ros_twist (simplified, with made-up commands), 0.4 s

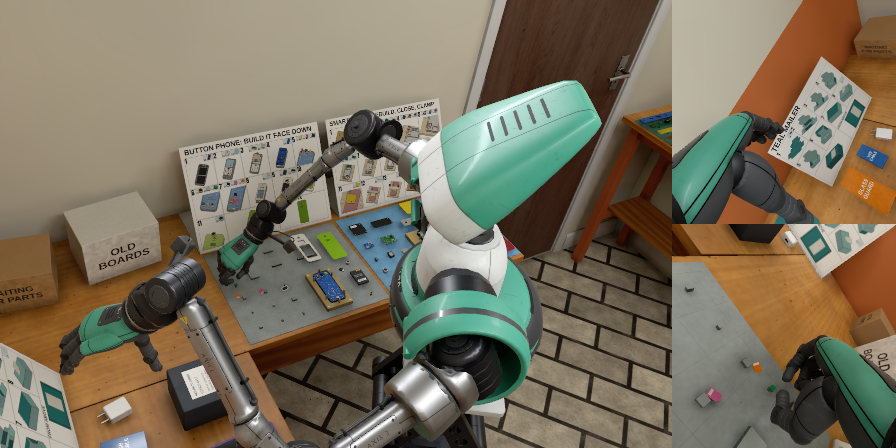R 481 -345 843, 13 -9 -99, 64 77 2, 3, tips 17 34 106, 18 60 108, 6 44 74, -10 40 66, -21 39 60. L 530 276 1293, 0 0 -100, -100 0 0, 96, tips 15 12 123, 21 -106 124, 4 -106 125, -13 -107 122, -28 -104 102. Base. Camera 237 854 2098, 0 -76 -64, -99 -8 11

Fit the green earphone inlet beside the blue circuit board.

right_twist: {linear: {x: -0.003, y: -0.003, z: -0.002}, angular: {x: 0.08, y: 0.06, z: -0.71}}
right_gripper: {position: 0.004}
right_thumb: {thumb_x: 0.000, thumb_y: 0.000, thumb_z: 0.000}
right_index: {index_x: 0.000, index_y: 0.000, index_z: 0.000}
right_middle: {middle_x: 0.000, middle_y: 0.000, middle_z: 0.000}
right_ring: {ring_x: 0.000, ring_y: 0.000, ring_z: 0.000}
right_little: {little_x: 0.000, little_y: 0.000, little_z: 0.000}
left_twist: {linear: {x: 0.000, y: 0.000, z: 0.000}, angular: {x: 0.00, y: 0.00, z: 0.00}}
left_gripper: {position: 0.096}
left_thumb: {thumb_x: 0.000, thumb_y: 0.000, thumb_z: 0.000}
left_index: {index_x: 0.000, index_y: 0.000, index_z: 0.000}
left_middle: {middle_x: 0.000, middle_y: 0.000, middle_z: 0.000}
left_ring: {ring_x: 0.000, ring_y: 0.000, ring_z: 0.000}
left_little: {little_x: 0.000, little_y: 0.000, little_z: 0.000}
cmd_vel: {linear: {x: 0.000, y: 0.000}, angular: {z: 0.000}}
